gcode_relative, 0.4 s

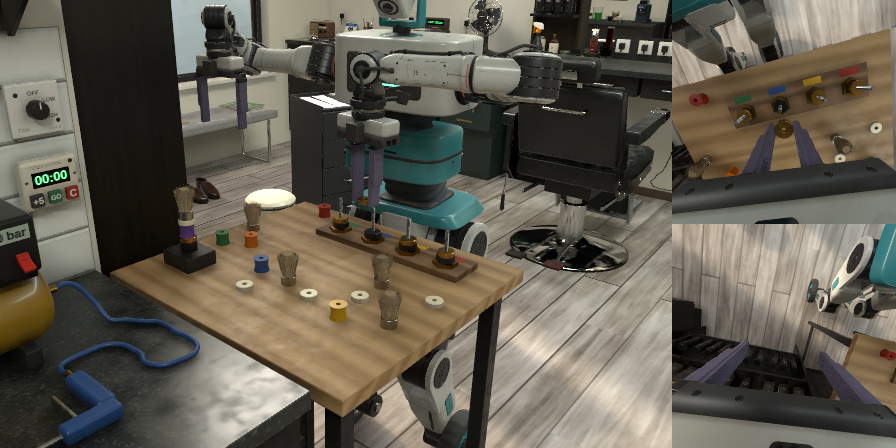R 256 -422 180, 0 0 -100, 0 100 0, 128. L 381 122 118, 1 0 -100, 17 98 0, 33. Base. Camera 1379 803 542, -74 -56 -37, -61 80 0

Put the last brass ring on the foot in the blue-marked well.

T2 G91 G1 X-22.4 Y1.6 Z-11.4 A0.0 B0.0 C0.0 S23.4
